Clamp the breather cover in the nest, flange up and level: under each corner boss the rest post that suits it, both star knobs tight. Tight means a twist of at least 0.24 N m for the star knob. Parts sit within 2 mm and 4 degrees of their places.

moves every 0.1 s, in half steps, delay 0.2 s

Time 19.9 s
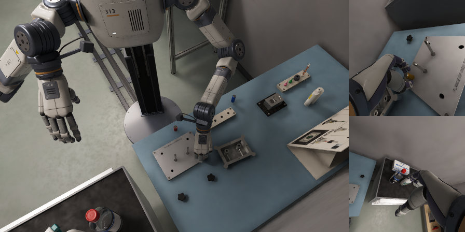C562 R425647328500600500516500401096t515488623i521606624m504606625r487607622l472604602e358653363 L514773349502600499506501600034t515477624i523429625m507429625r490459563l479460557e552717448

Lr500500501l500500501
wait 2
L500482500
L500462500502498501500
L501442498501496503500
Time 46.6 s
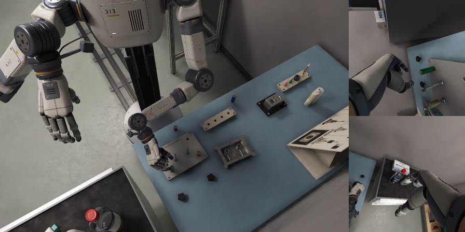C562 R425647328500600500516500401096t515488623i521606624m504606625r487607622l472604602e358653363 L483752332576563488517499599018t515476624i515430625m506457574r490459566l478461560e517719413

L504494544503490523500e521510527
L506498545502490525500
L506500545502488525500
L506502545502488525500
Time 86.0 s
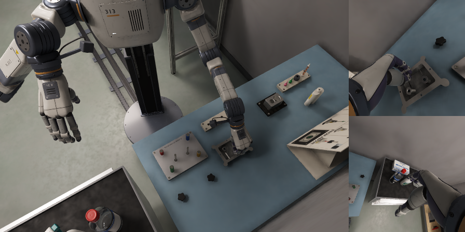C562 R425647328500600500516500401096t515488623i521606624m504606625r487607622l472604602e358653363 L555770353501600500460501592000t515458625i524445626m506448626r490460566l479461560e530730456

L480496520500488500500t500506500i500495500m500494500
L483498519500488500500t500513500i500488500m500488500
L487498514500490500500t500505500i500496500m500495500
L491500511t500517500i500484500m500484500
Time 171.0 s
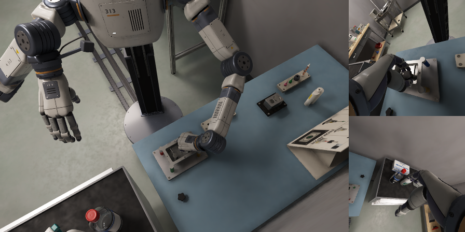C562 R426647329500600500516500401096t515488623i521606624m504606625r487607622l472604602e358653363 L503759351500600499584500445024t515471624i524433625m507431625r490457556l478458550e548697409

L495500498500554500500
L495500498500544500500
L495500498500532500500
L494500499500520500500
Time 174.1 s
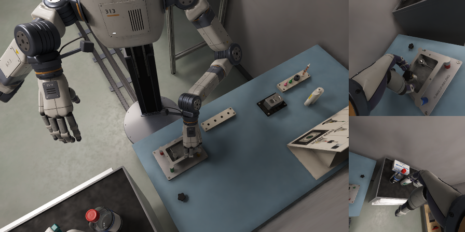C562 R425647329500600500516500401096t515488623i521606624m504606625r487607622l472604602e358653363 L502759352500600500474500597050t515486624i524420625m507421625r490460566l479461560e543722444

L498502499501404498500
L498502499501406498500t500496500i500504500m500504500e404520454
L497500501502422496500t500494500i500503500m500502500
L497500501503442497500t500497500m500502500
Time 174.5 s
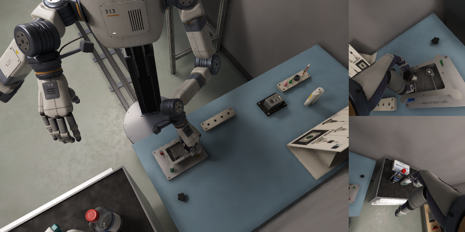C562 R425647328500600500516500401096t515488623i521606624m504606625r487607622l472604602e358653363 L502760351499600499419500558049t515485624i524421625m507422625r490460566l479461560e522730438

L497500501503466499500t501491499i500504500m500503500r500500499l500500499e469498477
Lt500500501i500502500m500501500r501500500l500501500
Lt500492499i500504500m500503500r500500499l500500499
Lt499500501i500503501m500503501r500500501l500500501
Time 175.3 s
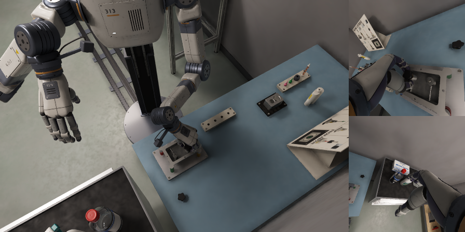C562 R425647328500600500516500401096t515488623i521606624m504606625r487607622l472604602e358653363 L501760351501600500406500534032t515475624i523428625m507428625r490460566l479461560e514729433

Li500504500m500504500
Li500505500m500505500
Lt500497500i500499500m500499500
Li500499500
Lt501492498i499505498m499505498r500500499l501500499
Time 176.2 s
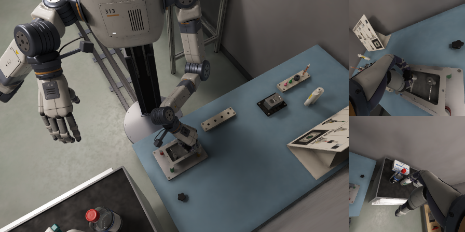C562 R425647328500600500516500401096t515488623i521606624m504606625r487607622l472604602e358653363 L501760351501600500406500534024t515471623i524433625m506432625r490460564l479461558e514729433

hold
Lr500500497l500500498
L500498500500508500500r500500497l500500498
L500498500500518500500
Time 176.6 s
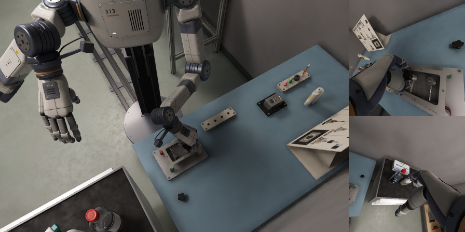C562 R425647328500600500516500401096t515488623i521606624m504606625r487607622l472604602e358653363 L501760351501600500406500534024t515471624i524433625m506432625r490460561l480461555e515729433

L500500500500530500500t502473490r500499497l500499498
L500500500500540500500
L500498500500546500500
L500500500500548500500r500499499l500499499
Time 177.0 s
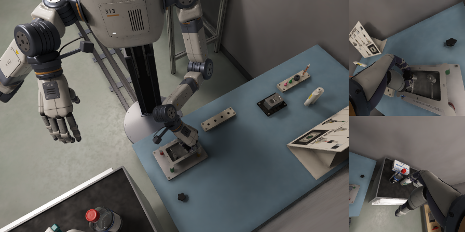C562 R425647328500600500516500401096t515488623i521606624m504606625r487607622l472604602e358653363 L501760351501600500415500552024t516471624i524433625m506433625r490459558l479460552e520729436

L500500500500548500500
L500500500500546500500
L500500500499536502500r499499499l500499499e546486514
L500498500499526502500
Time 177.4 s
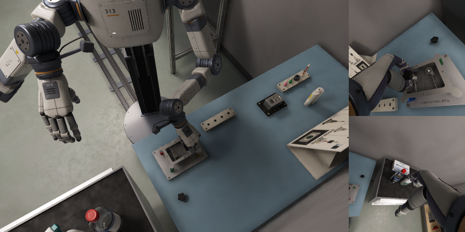C562 R425647329500600500516500401096t515488623i521606624m504606625r487607622l472604602e358653363 L502760351501600501438500578024t515471624i524433625m506433625r490458557l479459551e530727440

L500500500500516500500
hold
hold
L500500500500510500500
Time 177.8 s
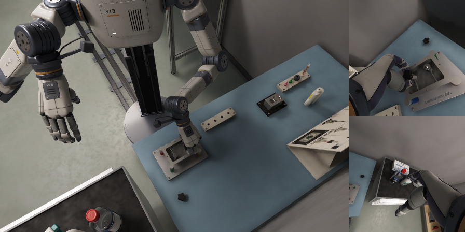C562 R425647328500600500516500401096t515488623i521606624m504606625r487607622l472604602e358653363 L502760352501600500448500586024t515471624i524433625m506433625r490458556l478458551e535726441

L500500500500520500500
L500500500500534500500
L500498500500542500500
L500498500499546502500
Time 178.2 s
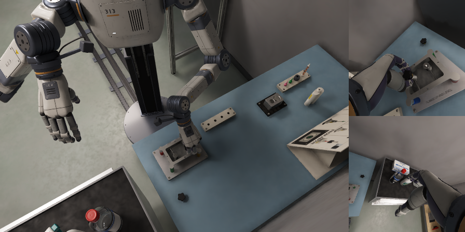C562 R425647328500600500516500401096t515488623i521606624m504606625r487607622l472604602e358653363 L502760352501600500460500592024t515471624i524433625m506433625r490458556l478458551e539724442

L501500498499548502500
L501498498498548499500
L500498500498546499500
L500500500500538500500
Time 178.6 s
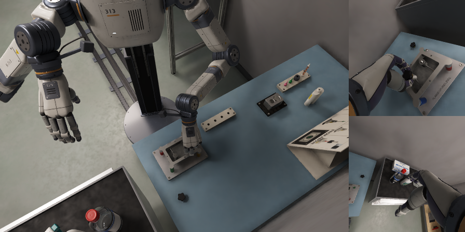C562 R425647329500600500516500401096t515488623i521606624m504606625r487607622l472604602e358653363 L502760352501600500494500600024t515472624i524434625m506433625r490458556l478458551e548718444

L501498498501528503500
L501498498499514502500t501472489m500513495r500499500
hold
hold
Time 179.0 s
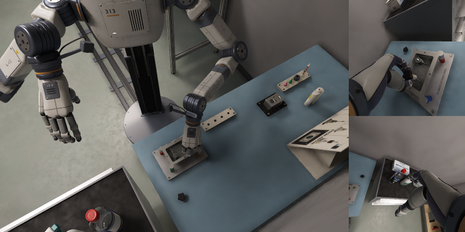C562 R425647328500600500516500401096t515488623i521606624m504606625r487607622l472604602e358653363 L502760352500600500515500599024t515472624i524434625m506433625r490458556l478458551e554714444

L501500498500500500500
hold
hold
L501498498500510500500e514486493
L501498498500524500500
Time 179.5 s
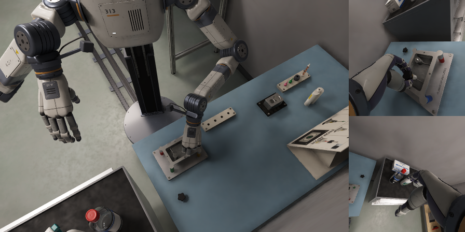C562 R425647329500600500516500401096t515488623i521606624m504606625r487607622l472604602e358653363 L502760352500600500515500599024t515472624i524434625m506433625r490457556l478458551e554714444

L501498498500538500500
L501498498500548500500
L501498498500552500500
L501498498500554500500
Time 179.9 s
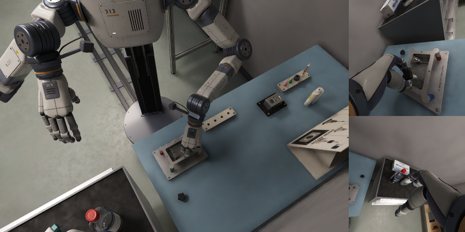C562 R425647329500600500516500401096t515488623i521606624m504606625r487607622l472604602e358653363 L502760352501600500535500594024t515472624i524434625m506433625r490457556l478458551e559708441

L501498498500556500500
L501498498500552500500
L501498498499542502500
L501498498499532502500
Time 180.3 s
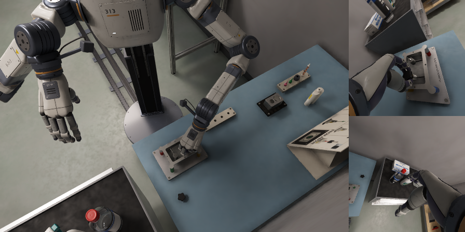C562 R425647328500600500516500401096t515488623i521606624m504606625r487607622l472604602e358653363 L502760352501600500568500574024t515472624i524434625m506433625r490457556l478458551e563701436

L501498498500518500500
hold
hold
L501498498500510500500
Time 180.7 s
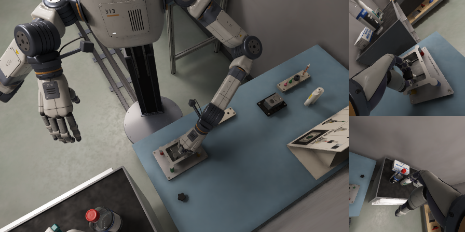C562 R425647328500600500516500401096t515488623i521606624m504606625r487607622l472604602e358653363 L502760352501600499580500560024t515472624i524434625m506433625r490457556l478458551e564700434

L501498498500518500500
L499498497500528500500
L499498497500536500500
L499498497502540501500
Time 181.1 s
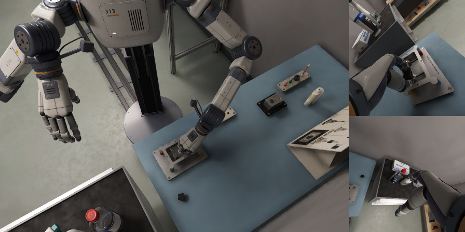C562 R425647329500600500516500401096t515488623i521606624m504606625r487607622l472604602e358653363 L502760352501600499585500553024t516472624i524434625m506433625r490457556l478458551e563700432

L499498497502540501500
L498498499500534500500
L498498499500524500500t498472489m501512496
L498498499500514500500
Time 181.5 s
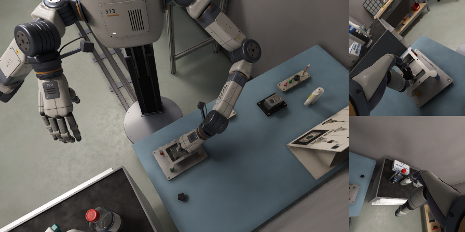C562 R425647328500600500516500401096t515488623i521606624m504606625r487607622l472604602e358653363 L502760352500600500596500528024t517472624i524433625m506434625r490457556l478458551e561699427

hold
hold
L498500499500512500500
L498500499500526500500
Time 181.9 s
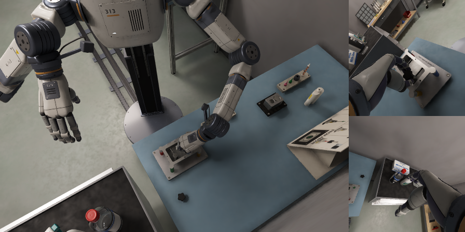C562 R425647328500600500516500401096t515488623i521606624m504606625r487607622l472604602e358653363 L502760352500600499598500520024t516472624i524434625m507433625r490457556l478458551e560699426

L498498499501540498500
L498498499501552498500
L498498499502558501500
L498498499502558501500
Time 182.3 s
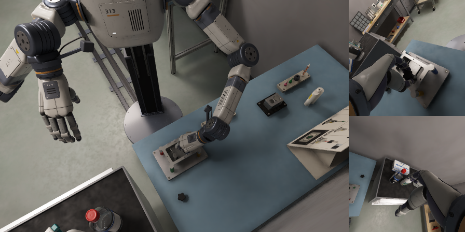C562 R425647329500600500516500401096t515488623i521606624m504606625r487607622l472604602e358653363 L503760351501600499600499499024t516472624i524433625m507433625r490457556l478458551e557699420

L498498499500548500500
L498498499501536498500
L500498500501520498500
hold
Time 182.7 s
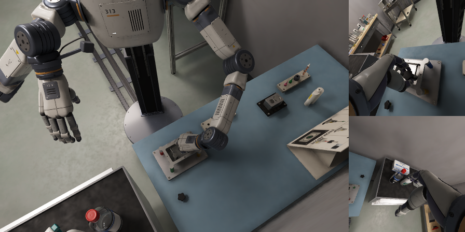C562 R425647328500600500516500401096t515488623i521606624m504606625r487607622l472604602e358653363 L502760351500600499593500464024t517472624i524433625m507434625r490457556l478458551e551698412

Lt496472489m499511496
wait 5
Lt495472488
hold
hold
L498498499500514500500
L498498499500526500500
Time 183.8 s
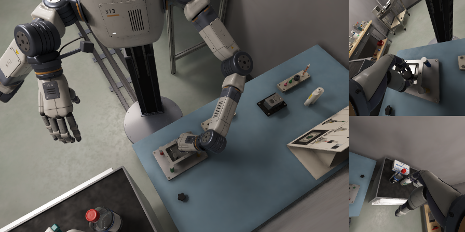C562 R425647328500600500516500401096t515488623i521606624m504606625r487607622l472604602e358653363 L503760351500600500591500459024t517472624i524433625m506434625r490457556l478458551e551698412

L498498499500542500500
L498496499500554500500
L498496499501558498500t494472489m501512495
L498498499501558498500e466480458
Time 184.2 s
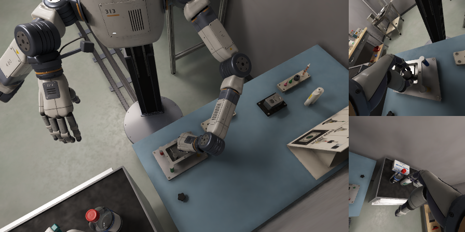C562 R426647328500600500516500401096t515488623i521606624m504606625r487607622l472604602e358653363 L503760351500600500580500440024t517472624i523433625m506434625r490457556l478458551e546696406

L498498499500548500500
L498498499500536500500
hold
L501498498501510498500
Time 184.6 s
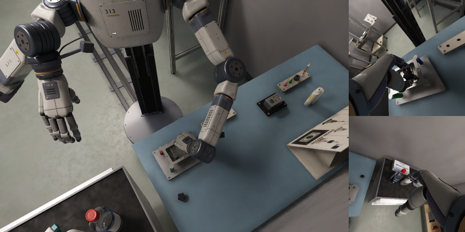C562 R425647328500600500516500401096t515488623i521606624m504606625r487607622l472604602e358653363 L502760351500600500555500416024t517472624i524433625m507434625r490457556l478458551e541694400

hold
hold
L500498500t492473489m500511496
hold
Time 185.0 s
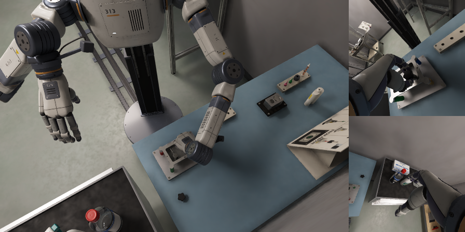C562 R425647328500600500516500401096t515488623i521606624m504606625r487607622l472604602e358653363 L502760351500600500550500413024t517471624i524433625m507433625r490457556l478458551e540693399

Lt496479493i499512497m500509497
L500496500t497493498i500504499m500503499
Lt500501500i500499500m500499500
L500496500t499503500i500497500m500497500
L500498500500498500500t499505500i500495500m500495500
L502498501500482500500t498514500i499487500m500487500r500502503l500502504
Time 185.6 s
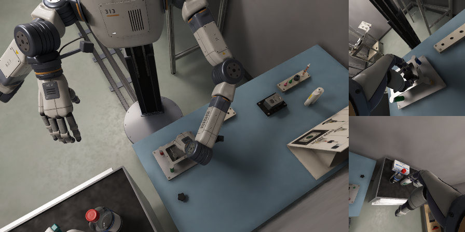C562 R425647328500600500516500401096t515488623i521606624m504606625r487607622l472604602e358653363 L502759351500600500549500413027t518473624i524431626m506432625r490457556l478458551e540693399

L501500503500460500500t498512501i500490500m500489500r500503504l500501503
L502502501498434499500t499508501i500495500m500494500r500502506l501502506
L502502501497416501500t499502500l501501503
L501500503499406502500l500500503e559516569
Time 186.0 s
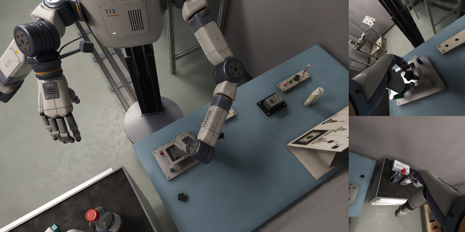C562 R425647328500600500516500401096t515488623i521606624m504606625r487607622l472604602e358653363 L502759351501600500566500425051t516485624i524420626m507420626r490459559l478460554e544695404

L501500503499404502500r500500502l500500502
L501500503499404502500r500500502l500501502
L499500502499404502500r500500502l501501502
L500500500500404500500r500500502
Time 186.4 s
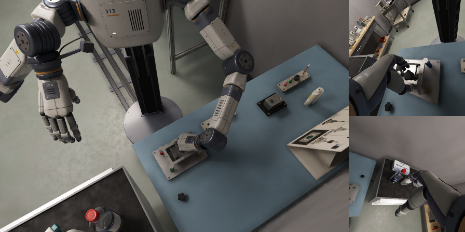C562 R425647328500600500516500401096t515488623i521606624m504606625r487607622l472604602e358653363 L502759351501600500598499482051t515486624i524420626m506421625r490460563l478460558e556698419

L499502502498404499500
L499500502497406501500l500500501
L497500503497408501500e504528559
L497500503497408501500
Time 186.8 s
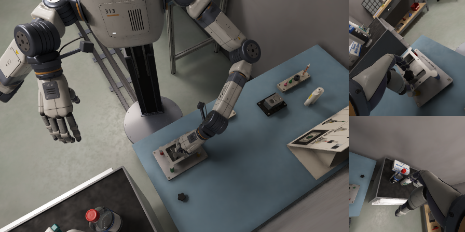C562 R425647328500600500516500401096t515488623i521606624m504606625r487607622l472604602e358653363 L502759352501600500587499549051t515486624i524420626m506421625r490460566l479461559e563700433

L497500501498408499500
L498500499498406499500e451564535
L496500498498406499500t500496500i500504500m500504500
L498500499498420499500t500492499i500504499m500504499l500500499
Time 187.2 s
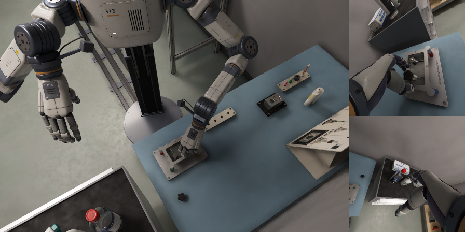C562 R425647329500600500516500401096t515488623i521606624m504606625r487607622l472604602e358653363 L502759352500600500538500592051t515486624i524420626m506421625r490460566l479461560e558710442

L501500498499438497500t500498500i500503500m500503500l500499500
L500502500501464498500t501491499i499505499m500505499l500500499
Lt500501500i500501500m500501500l501500500
hold
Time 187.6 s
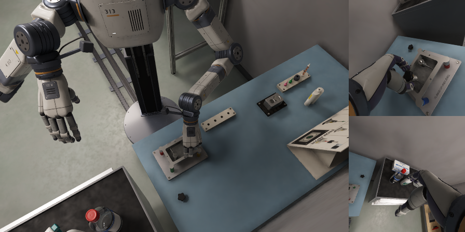C562 R425647328500600500516500401096t515488623i521606624m504606625r487607622l472604602e358653363 L502759351500600499487501599042t515481624i524424625m506424625r490460566l479461559e546720444

L500500500501500498500t499500501i500502501m500502501
L500500500t500494500i500503500m500503500
Lt500499500i500502500m500502500
Lt501491499i500506499m500505499
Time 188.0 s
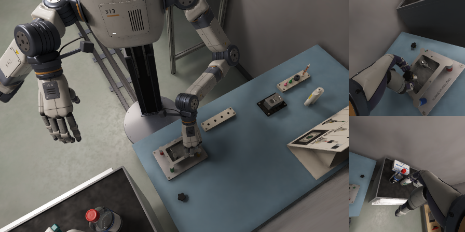C562 R425647328500600500516500401096t515488623i521606624m504606625r487607622l472604602e358653363 L502759352501600500484500599038t515480624i524427626m506427625r490460566l479461559e546720444

Lt500498500i500503500m500503500
Lt500497500i500504500m500504500
Lt500503500i500504500m500499500
Li500505500m500499500
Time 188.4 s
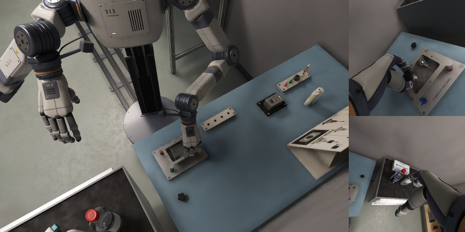C562 R425647328500600500516500401096t515488623i521606624m504606625r487607622l472604602e358653363 L502759352501600500484500599029t515475624i524432625m506431625r490460566l479461559e546720444

Lt501488497i499505498m500506498r500500499
Lt502473492i498512496m499513496r500500497l500500498
Lt503465487i498516494m499517493l500500497
Lt502472490i498514496m499513495r500500497
Li498515495m500514495r500500497l501500497
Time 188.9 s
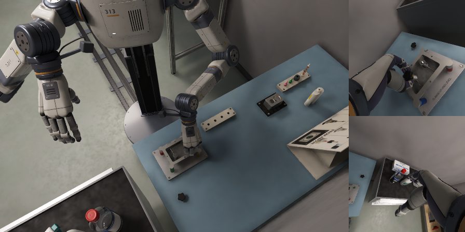C562 R425647328500600500516500401096t515488623i521606624m504606625r487607622l472604602e358653363 L502759352501600500484500599024t516472624i524434625m506433624r490460563l479461558e546720444

hold
Lr500500497l501499498
Lr500499497l500500498
hold
Lr500499497l500500498
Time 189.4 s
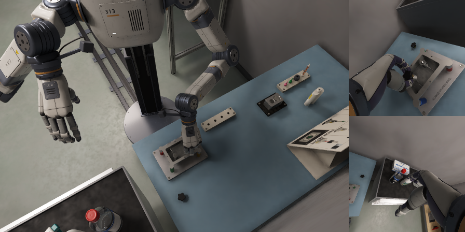C562 R425647328500600500516500401096t515488623i521606624m504606625r487607622l472604602e358653363 L502759352501600500484500599024t515472624i524434625m506433625r490460560l480460554e546720444

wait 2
Lr500499499l500499499
hold
L500502500
Li498514496r499499499l500499499
hold
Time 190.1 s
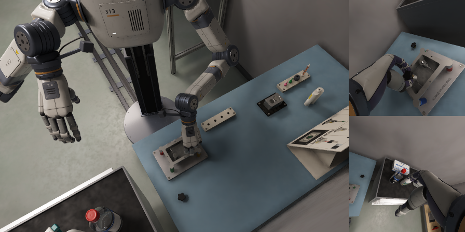C562 R425647329500600500516500401096t515488623i521606624m504606625r487607622l472604602e358653363 L502759352501600500484500599024t515472624i524434625m506433625r490458556l478459551e546720444

hold
L501502498500506500500
L502502501500514500500t503471489i497515495m499515494
L502502501500522500500t503467486i497517494m499517493
L500502500500530500500t503463483i497520493m499518492
L500502500500532500500t502462482m500519491
